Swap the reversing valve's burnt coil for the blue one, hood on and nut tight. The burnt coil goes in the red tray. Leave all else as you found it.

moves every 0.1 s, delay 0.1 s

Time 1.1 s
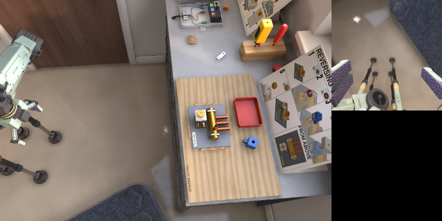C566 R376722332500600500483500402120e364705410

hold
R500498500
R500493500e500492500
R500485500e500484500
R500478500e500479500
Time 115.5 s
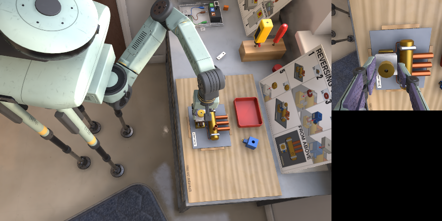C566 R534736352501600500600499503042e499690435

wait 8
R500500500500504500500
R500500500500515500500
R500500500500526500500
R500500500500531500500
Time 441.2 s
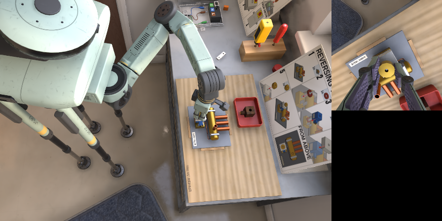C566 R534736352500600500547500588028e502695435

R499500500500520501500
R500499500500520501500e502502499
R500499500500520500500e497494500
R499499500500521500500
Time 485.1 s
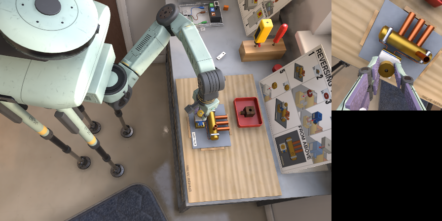C566 R534736352501600500554500416027e504698435

R499499500500514500500e502502499
R499499500500514500500e497493500
R499499500500513500500e495490500
R499499500500513500500
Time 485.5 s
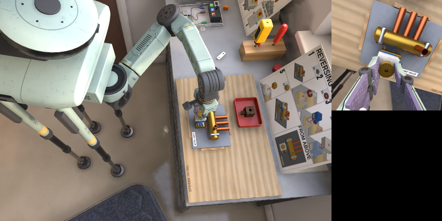C566 R534736352501600500538500408027e504699435

R499499500500514500500
R500499500500514500500
R500499500500514500500e502501499
R500499500500513500500e497492499
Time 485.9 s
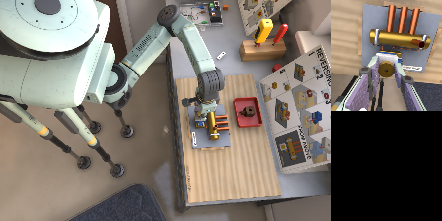C566 R534736352501600500517500401027e505700435

R500500500501513500500e495490499
R500500500501514500500
R500500500500514500500
R500500500500513500500
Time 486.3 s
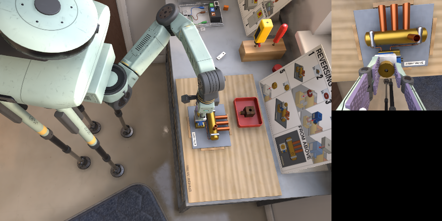C566 R534736352500600500500500400027e504698435

R500500500500513500500
R500500500500514500500e501501500
R500500500500514500500e496492500
R500500500500513500500e494490500
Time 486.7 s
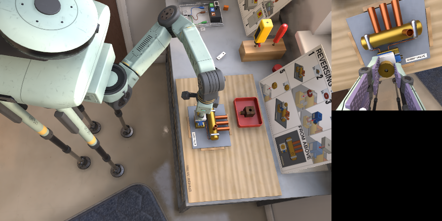C566 R534736352500600500480500402027e505700434

R500500500500513500500
R500499500500514500500
R500499500500514500500
R500499500500514500500e502501499
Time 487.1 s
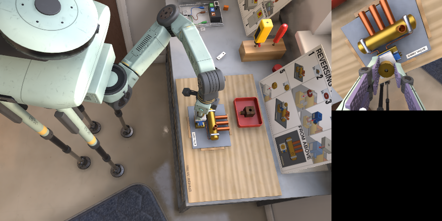C566 R534736352500600500459500409027e504699435

R500499500500514500500e497493500
R500499501500513500500e494490500
R500499501500513500500
R500499501500514500500
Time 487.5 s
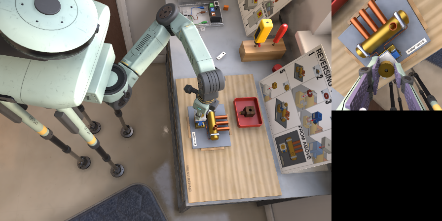C566 R534736352500600500442500418027e504698435

R500499500501512500500
hold
R500499500500502500500
R500500500500500500500
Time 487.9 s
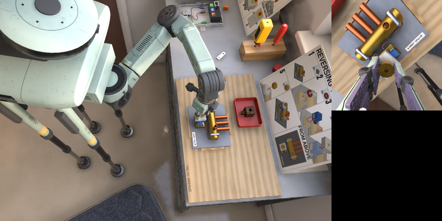C566 R534736352500600500432500426027e505699434

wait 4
R500500500500500500490
hold
hold
hold
R500500500500501500500
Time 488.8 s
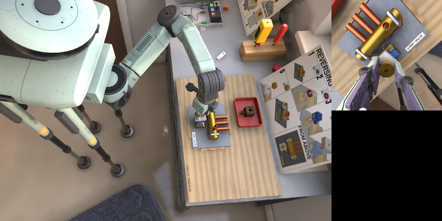C566 R534736352500600500432500426027e505699434

hold
R500500500500502500500
hold
R500500500500502500500
hold
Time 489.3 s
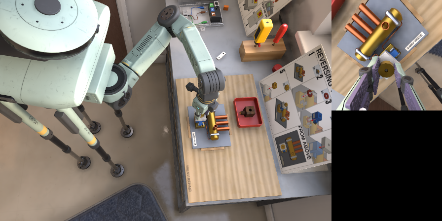C566 R534736352500600500431500427027e505700434

hold
R500500500500501500500
hold
R500500500500501500500
hold
R500500500500501500500
hold
R500500500500502500500
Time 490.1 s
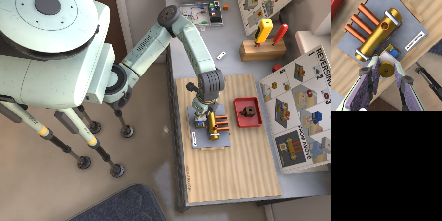C566 R534736352500600500430500428027e505700434

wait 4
R500500500500501500500
hold
hold
R500500500500501500500
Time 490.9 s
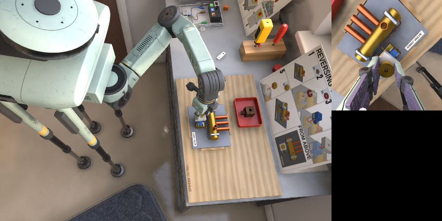C566 R534736352500600500429500430027e505700434

hold
R500500500500502500500
hold
R500500500500502500500
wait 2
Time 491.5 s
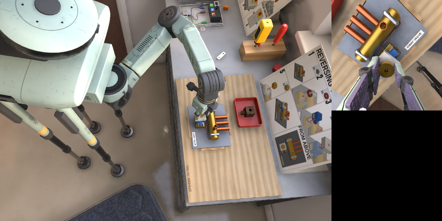C566 R534736352500600500428500431027e505700434

hold
R500500500500501500500
hold
R500500500500502500500
hold
R500500500500502500500
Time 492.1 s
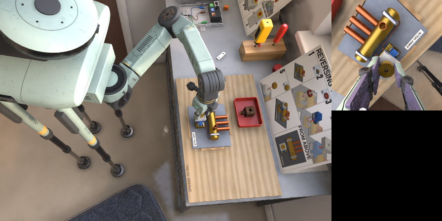C566 R534736352500600500427500432027e506701434

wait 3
R500500500500501500500
hold
R500500500500502500500
hold
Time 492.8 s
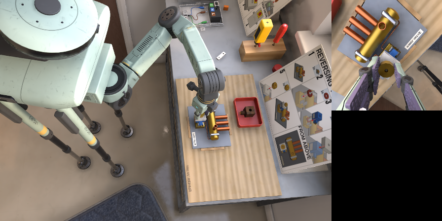C566 R534736352500600500426500433027e506701434

R500500500500502500500
hold
hold
hold
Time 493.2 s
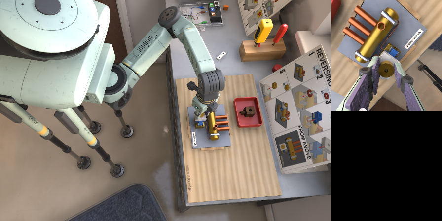C566 R534736352500600500425500434027e506701434

hold
R500500500500502500500
hold
R500500500500502500500
R500500500500502500500
R500500500500502500500
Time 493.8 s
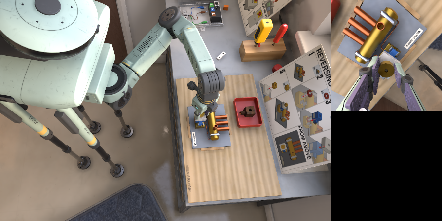C566 R534736352500600500424500435027e506701434

R500499500500502500500
hold
hold
R500500500500502500500
hold
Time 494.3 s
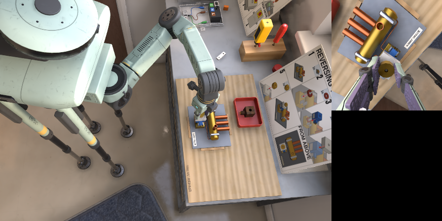C566 R534736352500600500423500436027e506702434

hold
hold
R500499500500502500500
hold
R500500500500503500500
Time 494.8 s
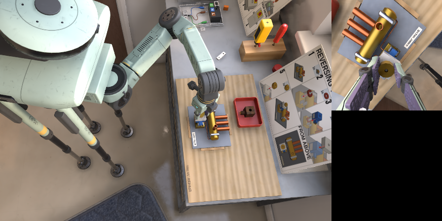C566 R534736352500600500422500437027e506702434

hold
R500500500500500500500
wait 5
R500500500500500500500
R500500500500501500500
hold
R500500500500502500500
hold
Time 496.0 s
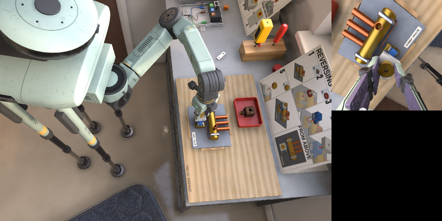C566 R534736352500600500421500438027e506702434

R500500500500503500500
hold
R500500500500503500500
hold
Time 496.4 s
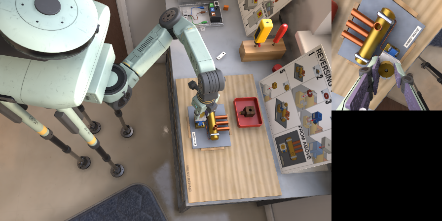C566 R534736352500600500420500440027e507702434

hold
hold
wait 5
R500500500500502500500
hold
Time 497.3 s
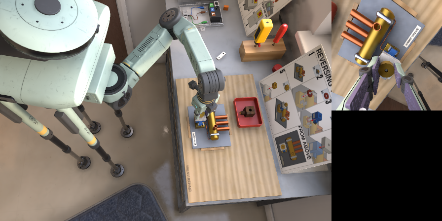C566 R534736352500600500419500441027e507703434

R500500500500502500500
R500500500500503500500
hold
R500500500500503500500
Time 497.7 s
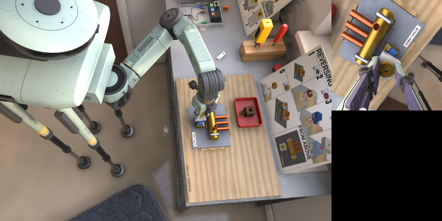C566 R534736352500600500419500442027e507703434

hold
R500500500500503500500
hold
hold
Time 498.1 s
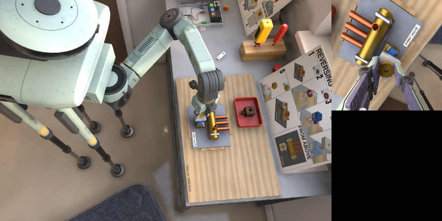C566 R534736352500600500417500444027e507703434

R500500500500502500500
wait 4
R500500500500501500523
hold
hold
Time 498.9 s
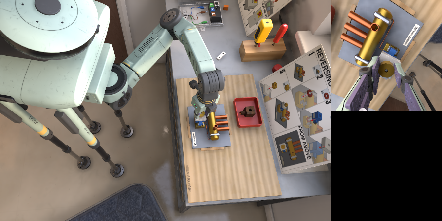C566 R534736352500600500417500445027e507703434

hold
hold
hold
R500495500
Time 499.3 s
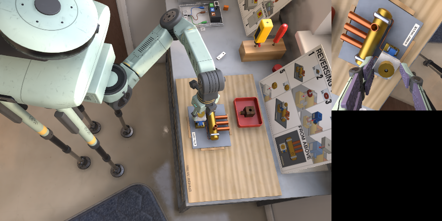C566 R534736352500600500416500445050e507704434

R501487500
R500481500
R499480500
R498480500500496500540
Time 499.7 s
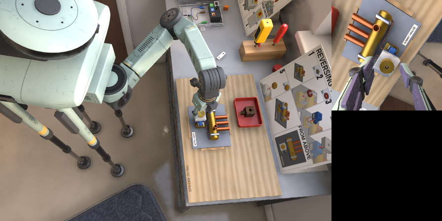C566 R534732352500600500416500445050e507701433

R495477501500490500540
R492476501500484500540e488477499
R490476502500482500540
R490480502500483500540
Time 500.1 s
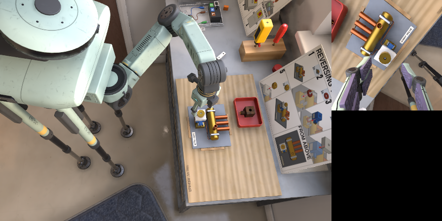C566 R532722353500600500424500435061e504694432

R490484502500484501540
R489488501500485501540
R489490501500485500533
R489490501500485500500
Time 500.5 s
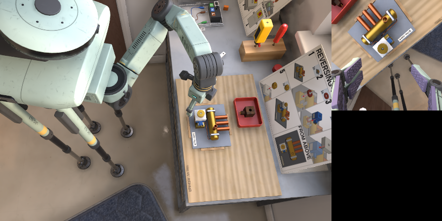C566 R527715353500600500441500419096e499687432

R490489501500485500500e484483501
R490490501500485500500
R489490501500485500500
R489491502500485500500e489491501
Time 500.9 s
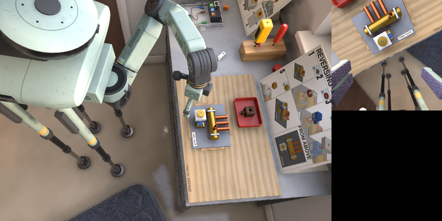C566 R523711354500600500460500408120e493681433

R490490502500485501500e497498501
R492492502500488501500e501502500
hold
R499500500500499500500
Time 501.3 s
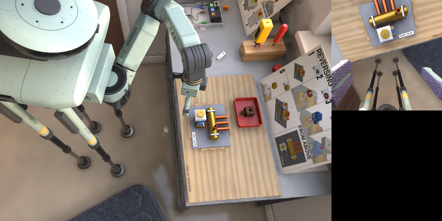C566 R519707354500600500480500402120e490679433

R500500500
hold
hold
hold
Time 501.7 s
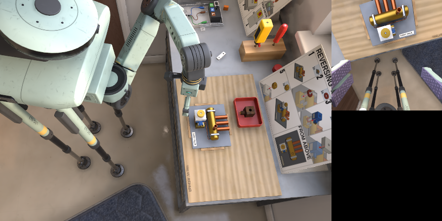C566 R518707354500600500481500402120e490679433

hold
hold
hold
hold
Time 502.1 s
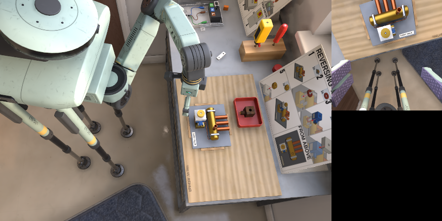C566 R519707354500600500481500402120e490679433

done
